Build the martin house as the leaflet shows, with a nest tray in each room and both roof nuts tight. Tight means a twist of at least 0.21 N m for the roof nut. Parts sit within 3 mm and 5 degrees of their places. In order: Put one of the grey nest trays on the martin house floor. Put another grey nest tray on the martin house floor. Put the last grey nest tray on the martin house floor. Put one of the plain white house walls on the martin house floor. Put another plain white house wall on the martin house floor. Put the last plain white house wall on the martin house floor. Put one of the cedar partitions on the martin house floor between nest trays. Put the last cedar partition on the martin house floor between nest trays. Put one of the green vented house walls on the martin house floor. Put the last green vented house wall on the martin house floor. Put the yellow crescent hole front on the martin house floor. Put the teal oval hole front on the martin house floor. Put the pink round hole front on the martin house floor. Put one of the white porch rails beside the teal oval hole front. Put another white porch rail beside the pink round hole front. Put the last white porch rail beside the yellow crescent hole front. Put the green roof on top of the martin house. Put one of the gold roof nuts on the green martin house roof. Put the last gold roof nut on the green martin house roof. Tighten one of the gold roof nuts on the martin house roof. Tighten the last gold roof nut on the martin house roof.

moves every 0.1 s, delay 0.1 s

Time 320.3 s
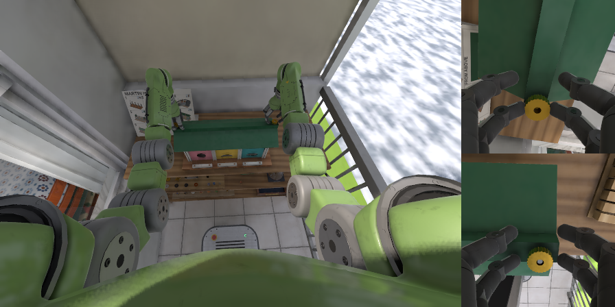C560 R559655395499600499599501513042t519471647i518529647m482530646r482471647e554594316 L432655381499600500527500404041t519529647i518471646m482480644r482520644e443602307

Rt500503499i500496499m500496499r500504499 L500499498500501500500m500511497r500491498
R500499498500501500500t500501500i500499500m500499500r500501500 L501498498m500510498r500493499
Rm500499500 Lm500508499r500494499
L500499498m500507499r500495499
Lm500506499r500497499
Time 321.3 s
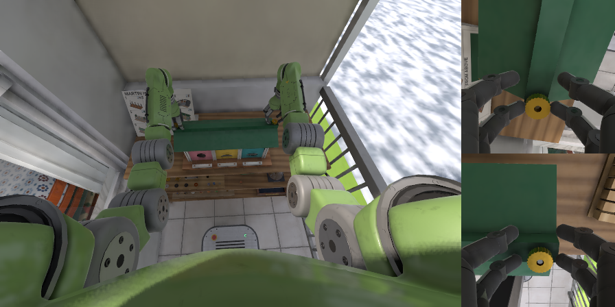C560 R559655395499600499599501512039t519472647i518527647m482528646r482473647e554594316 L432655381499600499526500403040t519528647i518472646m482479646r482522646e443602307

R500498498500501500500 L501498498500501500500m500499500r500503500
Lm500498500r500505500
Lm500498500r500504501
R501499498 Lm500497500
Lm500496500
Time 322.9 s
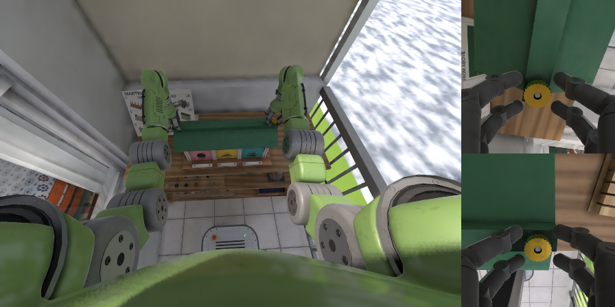C560 R560655391499600499599501511027t519479647i518522647m482523646r482479647e554597312 L427657381499600499525500403028t519521647i518477647m482477646r482521647e441603307

R500500498t500505500i500494500m500495500r500506500 L500500499t500495500i500505500m500504500r500494499
R500500498500501500500t500503500i500496500m500495500r500504500 L500500498500501500500t500497500i500504500m500504500r500496500
R500500498500516500500t500503499i500496498m500497499r500505498 L499500497500516500500t500498499i500502499m500502499r500496499
R500499499500538500500t500506497i500491496m500492497r500509496 L499499498500537500500t500495498i500508497m500507497r500493497
R500499499500550500500t500506497i500491496m500492497r500509496 L500499499500549499500t500494498i500510496m500508497r500492496
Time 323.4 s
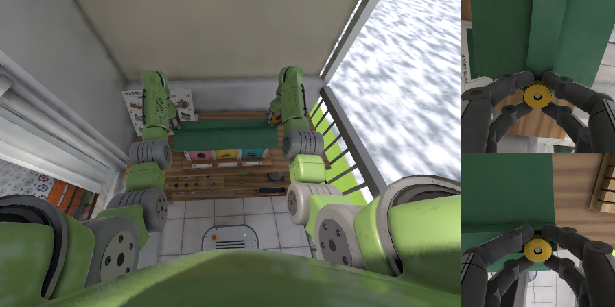C560 R560656390499600499600501501006t519489647i518511647m482512646r482488647e554597312 L427657381498600499515500401008t519511647i518487647m482487646r482511647e441603306

R499499499500553500500t500506498m500493497 L501499498500553499500t500494497i500511496m500508497r500491496
R499498499501554500500i500493497m500493497r500508497 L500499498500554500500t500494498i500510496m500507498
R500498499501555500500r500507497 L500498498500553500500m500507498r500492497
R500498498500555500500i500494498m500494498r500505498 L500498498500553500500m500506498
R500498498500554500500t500502500i500496499m500496499r500503499 L500498498500553500500t499497499i500507498m500504499r500494498e500489502
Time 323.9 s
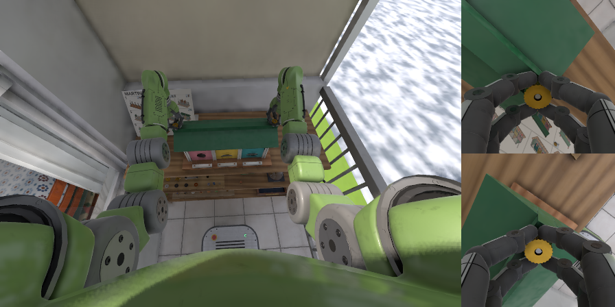C560 R560656390498600501546502411000t519493645i518508645m482510645r482493645e554603312 L426657383499600501420500440000t519507645i518491645m482492645r482508645e441599306

R499498498500554500500t500501499i500497499m500497499r500502499 L500498498500554500500t499499499i500505498m500502499r500496499
R499498498500555500500t499500500i500498500m500498500r500501500 L500498498500554500500t499500500i500504499m500501500r500498500
R499498498500554500500t499499500i500499500m500499500 L500498498500553500500t499500500i500502499m500500501r500499500
R499498498500554500500r500501500 L500498497500553500500t499501500i500502500m500499501
R499498498500555501500t500499500i500501500m500499500r500499500 L499498498500554500500i500501500r500499500
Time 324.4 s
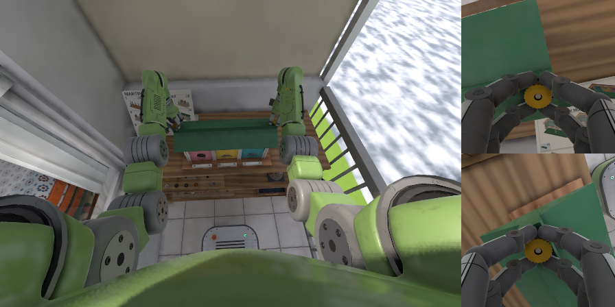C560 R559656389500600502448502414001t519491646i518508646m482510646r482492646e554606313 L427657384500600501407500536002t519509646i518491646m482492646r482509646e440594305

R499499498500554501500m500501500e501500503 L500499498500554500500m500498500r500500499e500500503
R499499499500554500500 L500499498500554500500r500501500
R499498498500554500500e499498504 L499499498500553500500i500501499e500502502
R500499498500555500500t499502500i500498500m500499500r500502500 L499499498500553500500i500502499m500500501r500498500
R501499499500555500500i500497499m500496499r500504499e500499502 L500499498500554500500t500498500i500504499m500502500r500496499e500500502
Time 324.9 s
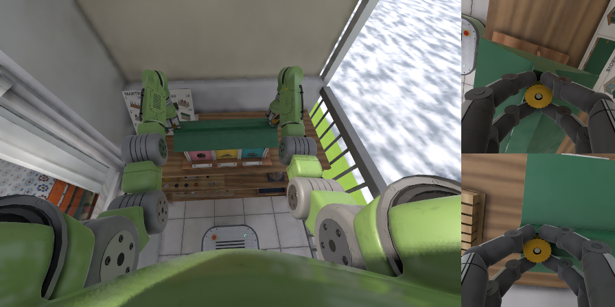C560 R558656389501600501400501500003t519490646i518509646m482511646r482490646e554607313 L429657384501600500481500598003t519509646i518490646m482490646r482510646e441594306

R500499498500554500500t499503499i500496499 L500499498500554500500t500497500i500504499m500503499r500495499
R500499498500554500500t500501499i500498499m500498499r500502499e500499502 L500500498500554500500t500498500i500503499m500502499r500496499e500500502
R500499499500555500500i500499500m500499500 L500500499500553500500i500502499m500501499r500497499
R500498498500555500500r500501500e500498503 L500500498500553500500t499500500i500501499e500501502
R500498498500554500500i500501500m500501500r500501500 L500500498500554500500m500499500r500498499
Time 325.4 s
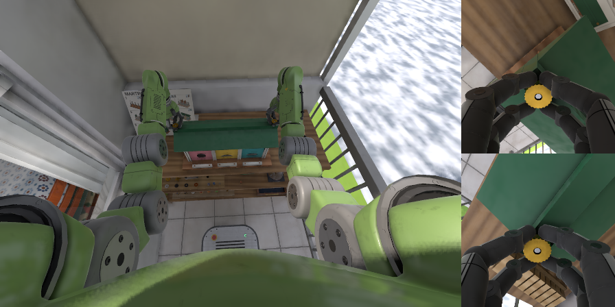C560 R558656390502600499449502586002t519490646i518509646m482510646r482491646e554607313 L430657382501600499573500568002t519508646i518490646m482490646r482510647e441594306

R500499499500554500500t499500500r500500499e500498503 L500500498500554500500i500501500e499499502
R500499499501554500500r500500499e500498503 L500500498500553499500r500499500e499502502
R500499498501554500500 L499500498500553499500i500501500
R500499498500539500500t500498500i500503500m500502500r500498500 L499500497500538500500t500503500i500499500m500498500r500501500
R500498498500517500500t500493501i500508501m500507501r500492501 L500499497500517500500t500509500i500493500m500493500r500507500
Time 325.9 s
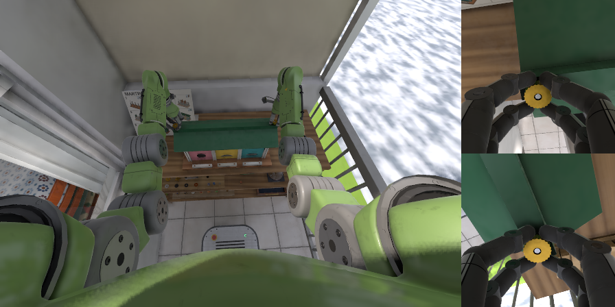C560 R559656391501600498544501590003t518490646i518509646m482511646r482490646e554608314 L429657381500600499597500477002t519509646i518490646m482489646r482510647e441594305

Rt500488501i500513501m500511501r500487501 Lt500514501i500487500m500489501r500512500
Rt500489500i500512500m500511500r500488500 L500499497500500500500t500512500i500487500m500489500r500512500
R499498498500500500500t500492500i500508500m500507500r500492500 L500498498m500493500
R499499499500501500500t500497500 L500498499500500500500i500496500
R500499499 Li500499500
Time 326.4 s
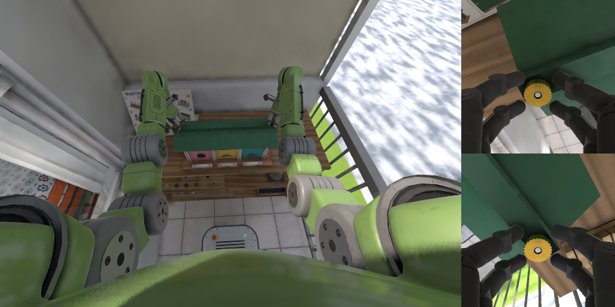C560 R559656391500600498551501586030t519477647i518522646m482523647r482477646e554608314 L429657380500600499595500469030t519523646i518477646m482477646r482522647e441594305

hold
hold
hold
R500499498501478500500 L500499498500478500500
R500499498500455500500 L500498499500455500500
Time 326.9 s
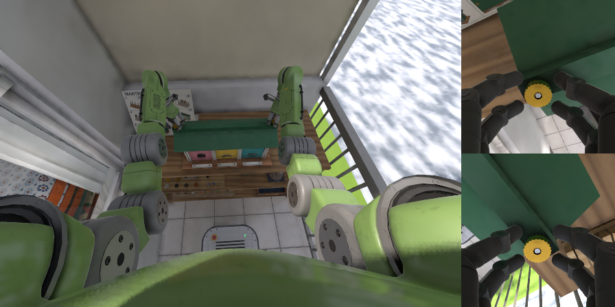C560 R559656391500600498548501588032t519476647i518524647m482523647r482476646e554608313 L429657380500600498596500473032t519524646i518476646m482476646r482524647e441594305

R500499498500447500500 L499499499501447500500
R500498499500447500500 L500499498501446500500
R501499498500447500500 L500500498500446500500
R501499498500447500500 L500499499500446500500
R500499498500447500500 L500499498500446500500
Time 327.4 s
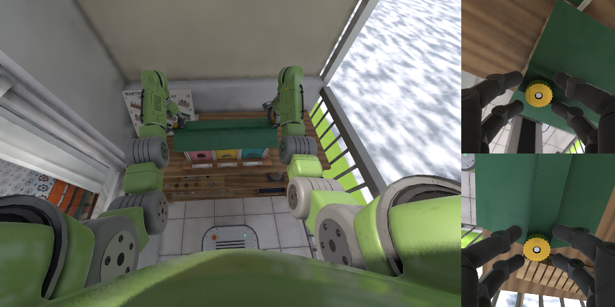C560 R558656390501600499462501593032t519476647i518524647m482523647r482476646e554606313 L430657382501600499581500559032t519524646i518476646m482476646r482524647e441598306

R499498498500447500500 L500499498500447500500
R499499498500447500500 L500499498500447500500
R500499498500447500500 L501499499500446500500
R500499499500447500500 L501499499500446500500
R499499499501448500500 L500499498500447500500
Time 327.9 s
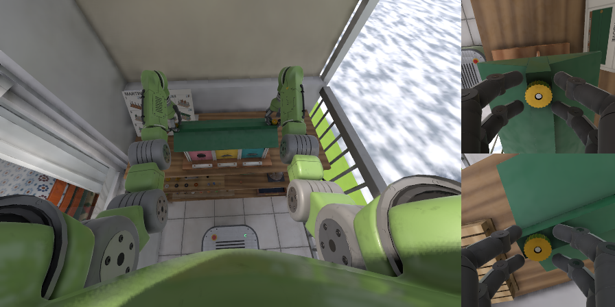C560 R559656389501600501400501508032t519476647i518524647m482523647r482476646e554603313 L429657384501600501482500598032t519524646i518476646m482476646r482524647e441603306

R500499499501447500500 L500500498500446500500
R500499498500447499500e499489502 L500500498500446500500
R500499498500447499500 L501499499500447500500
R500499498500447500500 L501499499500446500500
R500499498500447500500 L500500498500446500500
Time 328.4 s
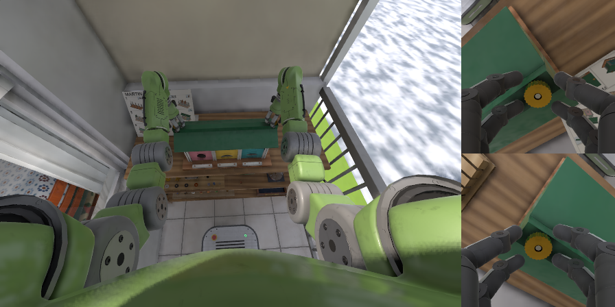C560 R559657389500600502432501426032t519476647i518524647m482523647r482476646e554600312 L428658384500600501411500546032t519524646i518476646m482476646r482524647e441606306

R500498498501447500500 L500499498500447500500
R500499498500447500500 L501499498500446500500
R500499498500448500500 L500499499500446500500
R500499498501447500500 L500499498500446500500
R500500498501447500500 L500499497500446500500
